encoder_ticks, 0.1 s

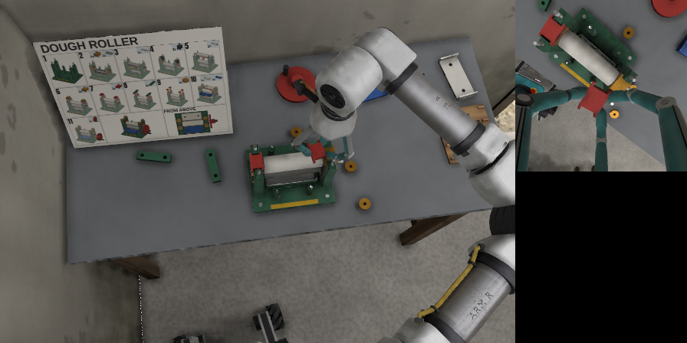R joints 94 69 -83 99 -88 99 -60, 488 -346 238, 1 1 -100, 0 -100 -1, 27, tips 0 -28 201, 13 8 200, -14 8 200. Torso joints 369. Base. Camera 182 -110 1179, 30 -9 -95, -30 -95 0
3122,2830,1109,3171,1051,3176,1370,27,0,-28,201,13,8,200,-14,8,200,369,0,0,2048

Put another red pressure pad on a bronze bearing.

3107,2857,1084,3120,1026,3140,1397,12,0,-9,196,5,-6,195,-6,-5,195,368,0,0,2048
